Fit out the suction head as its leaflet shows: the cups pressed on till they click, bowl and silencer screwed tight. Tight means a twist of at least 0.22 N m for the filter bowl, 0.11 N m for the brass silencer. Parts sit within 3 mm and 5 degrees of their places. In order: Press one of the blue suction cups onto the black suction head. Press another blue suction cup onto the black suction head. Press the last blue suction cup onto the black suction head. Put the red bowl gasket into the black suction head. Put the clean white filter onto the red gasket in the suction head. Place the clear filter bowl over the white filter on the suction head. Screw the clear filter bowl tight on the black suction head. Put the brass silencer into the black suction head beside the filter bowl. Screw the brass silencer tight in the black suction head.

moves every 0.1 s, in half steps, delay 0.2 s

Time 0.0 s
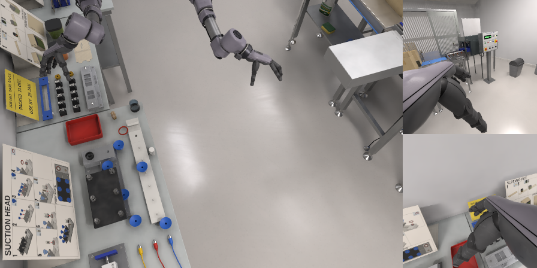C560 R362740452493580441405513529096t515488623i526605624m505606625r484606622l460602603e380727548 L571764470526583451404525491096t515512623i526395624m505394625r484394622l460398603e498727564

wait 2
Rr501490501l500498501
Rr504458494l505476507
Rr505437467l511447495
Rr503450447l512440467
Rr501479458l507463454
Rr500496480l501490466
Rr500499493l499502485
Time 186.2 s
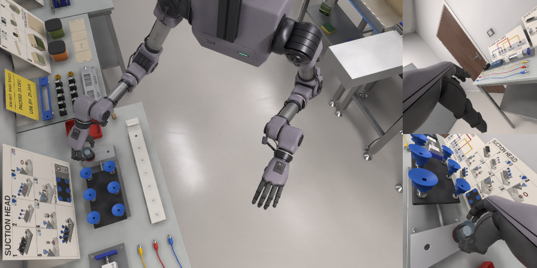C560 R383802401499600502462501407052t515513624i523580625m505580625r489540566l473537559e441755488 L557770347477586455539550577096t515512623i526395624m505394625r484394622l460398603e612755459

R499498499497392497500
R499496499500390497500
R499496499500388497500
R499496499500396497500
R500498500501410499500
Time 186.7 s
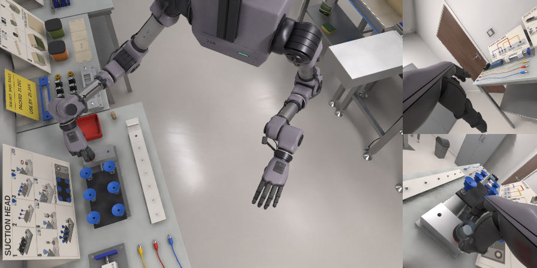C560 R383802402499600500555501417052t515513624i523580625m505580625r489540566l473537559e425744475 L557770347477586455539550577096t515512623i526395624m505394625r484394622l460398603e611755459

R501498499501428499500
R504496499501452499500
hold
R503498503503494500500
hold
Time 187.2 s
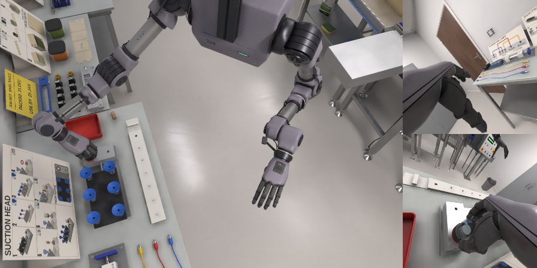C560 R383801402500600499596500473052t515513624i523580625m505580625r489540566l473537559e421727445 L557770347477586455538550577096t515512623i526395624m505394625r484394622l460398603e611755459

Rt500501500i500499500m500499500
Rt500504500i500496500m500496500
Rt500505500i500495500m500495500
Rt500505500i500495500m500495500
Rt500504500i500495500m500495500
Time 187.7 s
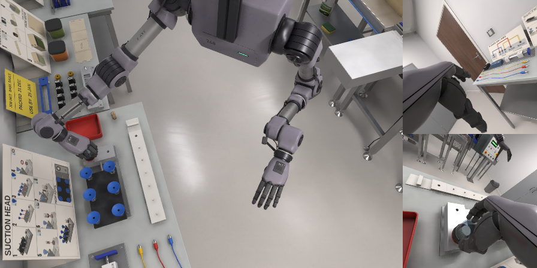C560 R383801402500600500597500475049t515514624i523579625m505579625r489540566l473537559e421726444 L557770347477586455539550577096t515512623i526395624m505394625r484394622l460398603e611755459

R500500500500502500500t500504500i500495500m500495500
Rt500499500i500495500m500495500
R500502500500520500500i500500499m500498500
R499502499500544500500t500510498i500496499m500496498
R497502503499570501500t501522495i499491498m500491496r500501498l500500498
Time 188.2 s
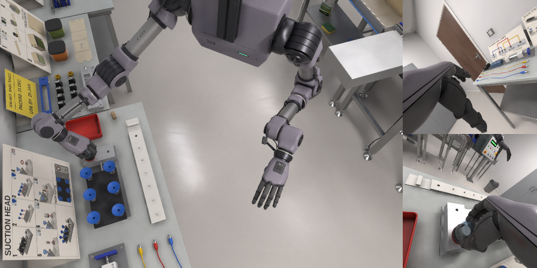C560 R383801402500600500597500474039t515518625i523572625m505572626r489540566l473537559e421726445 L557770347477586455539550577096t515512623i526395624m505394625r484394622l460398603e611755459

R499500501499592501500t503532491i499485497m500486495r500500497
R501498501500604500500i499484496m500485494r500500497l500500497
R503498500499610499500i499483496m500484494r500500497
R501500499497610500500t504530491r500500497l500500498
R501500499497608500500r500500497l500500498
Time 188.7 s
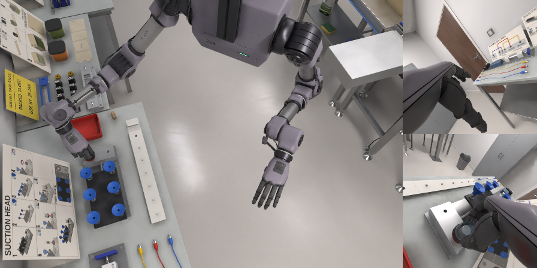C560 R383801402499600501563502422035t514521624i523571625m505571625r489540563l473537557e425743471 L557770347477587455539550577096t515512623i526395624m505394625r484394622l460398603e612755459

R500500500499610501500i499485496r500501497l500500498
R500500500499612501500
R501500499499610501500r500501498l500501498
R501500499499610501500
R500500500500610503500t505530491r500501498l500501498
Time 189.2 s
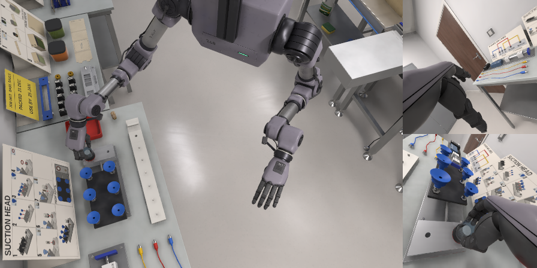C560 R383801401501600501471501404035t514521624i523570625m505571625r488541558l473537554e438753488 L557770347477587455539550577096t515512623i526395624m505394625r484394622l460398603e611755459

R500500500500610503500
R500500500501610501500
R500500500501608501500t505530491m500485495r500501499l500501499
R501500499503608500500
R501500499503610500500
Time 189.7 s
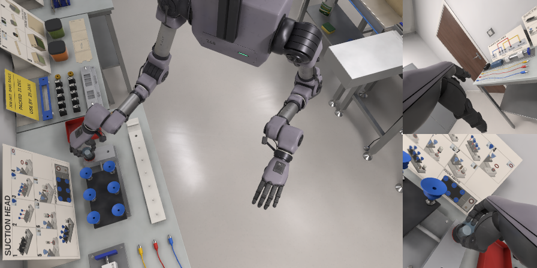C560 R383801401501600499405501470035t515521624i523570625m505570625r488542556l473538552e455760475 L557770347477586455539550577096t515512623i526395624m505394625r484394622l460398603e611755459

R500500500503610500500
R500500500503610500500
R501500501503612500500
R503500503503612500500t511530491m500483494l500501500
R506500503503602500500t515530491
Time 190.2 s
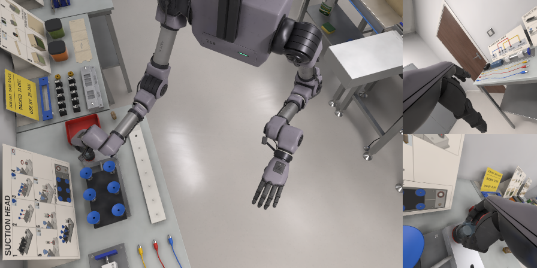C560 R382801401500600499420501560034t510521624i522569625m505571625r488543555l472539551e454753451 L557770347477586455538550577096t515512623i526395624m505394625r484394622l460398603e611755459

R507498504503590497500
R510500504503562497500t519530491m500481493
R507498502501534499500
Rt521531491m500483494
hold
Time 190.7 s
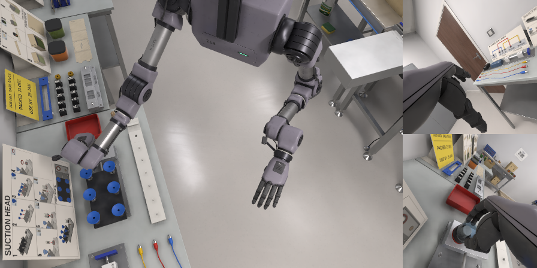C560 R382801402499600500484500599034t505521623i522569625m505572625r488543555l472540551e443734432 L557770347477586455538550577096t515512623i526395624m505394625r484394622l460398603e611755459

Rt513530491
Rt506515497i499493498m500492497
R506500500t498500500i500499500m500499500
Rt499499500i500501500m500501500
hold
Rt500500499i500501500
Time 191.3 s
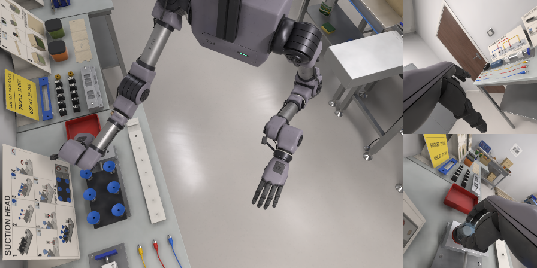C560 R382801402499600500489500599037t511520624i523570625m505573626r488543555l472540551e442733431 L557770347477586455539550577096t515512623i526395624m505394625r484394622l460398603e611755459

Rt500499500m500501500
Rt500494500i500504500m500505500r500499501l500500501
Rt502493500i501509500m500508500r500499505l500499504
Rt503492500i501514499m500510499r500498508l500499504
Rt503494500i501509500r500498507l500499505
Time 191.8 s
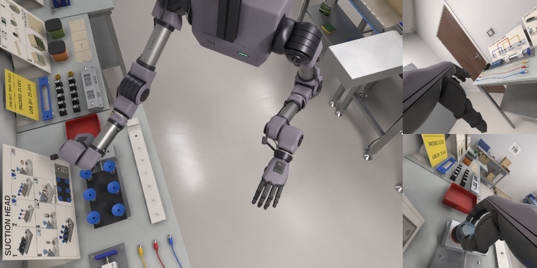C560 R383801402500600500490500599045t511516624i523575625m505577626r488542556l472540552e442733431 L557770347477586455539550577096t515512623i526395624m505394625r484394622l460398603e611755459

Ri500503500r500499505l500499504
Rt501499500m500501500l500499504
Rr500500502l500499502
Rl500499501
hold
hold
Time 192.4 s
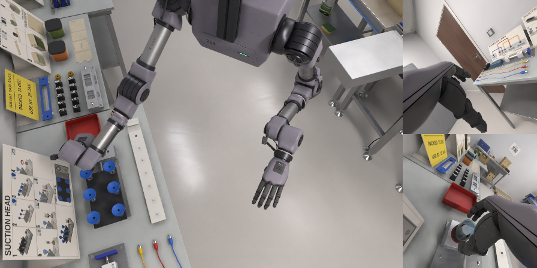C560 R383801402500600500490500600061t515509624i524584625m505585625r489540566l473538559e442732431 L557770347477586455539550577096t515512623i526395624m505394625r484394622l460398603e611755459

R500484500496500504500t500503500i500498500m500498500
R500466503493498510500t500506500i500495500m500495500
R505460517493490513500i500495500m500491500
R511464531494480514500t500505500i500495500m500495500
R516478546497472511500t500504500i500495500m500495500
R517492553500466508500t500504500i500495500m500497500
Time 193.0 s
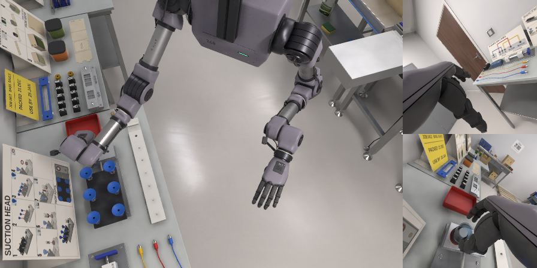C560 R383796403494600497487503599051t515514624i524580625m505580625r489540566l473537559e445740437 L557770347477587455539550577096t515512623i526395624m505394625r484394622l460398603e611755459

R514500553501464507500t500499500i500499500m500499500
R514502555503464506500t500507499i500497499m500496499r500500499
R514502555503464506500t500500501i500499500m500499500r500500501
R514500555503464506500t500503500i500498500m500498500r500500501
R516500554504464504500t500499501i500500501m500501501
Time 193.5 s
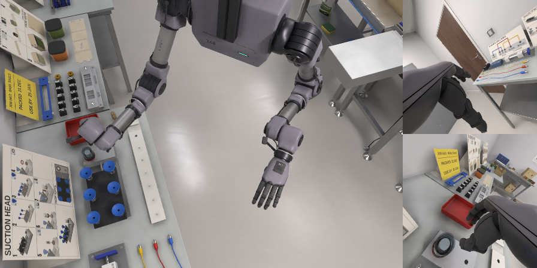C560 R386793415488599493460502591042t515518624i523575625m505575625r489540566l473537559e454755457 L557770347477587455539550577096t515512623i526395624m505394625r484394622l460398603e611755459

R516502554504464504500
R514502553504466504500i500501500
R513500554506466503500
R513502554504464502500
R514504553506464500500
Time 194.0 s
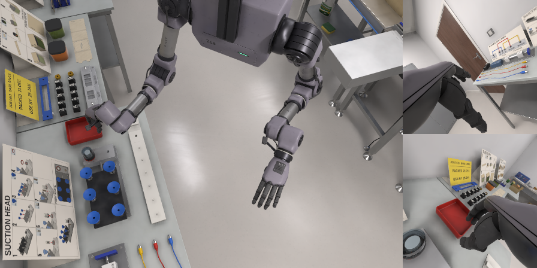C560 R390793429486599492433497574040t515519625i523574626m505574626r489540567l473537559e462762479 L557770347477587455539550577096t515512623i526395624m505394625r484394622l460398603e611755459

R514506553504464499500
R513506551506466497500
R512510553507464496500
R512512553507464496500
R512512550506466494500
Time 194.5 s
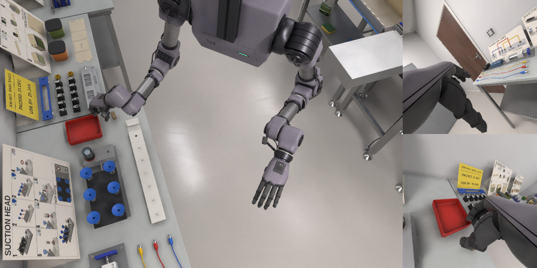C560 R394794443489599493413494549040t515519625i523575625m505574626r489540567l473537559e465761502 L557770347477587455539550577096t515512623i526395624m505394625r484394622l460398603e612755459

R513512548507466493500
R512514547507466493500
R510514543506470492500
R508512534504476493500
R505508523504484496500
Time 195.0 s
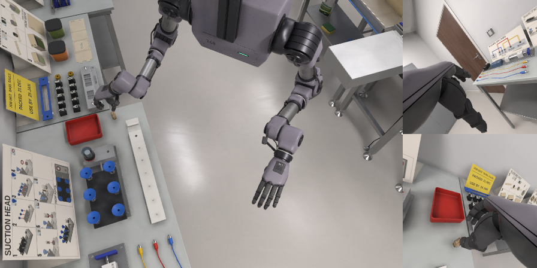C560 R397797456496600497402496519040t515519625i523575625m505574626r489540567l473537559e461752526 L557770347477587455539550577096t515512623i526395624m505394625r484394622l460398603e612755459

R503504511503490497500
R501502504
hold
hold
hold
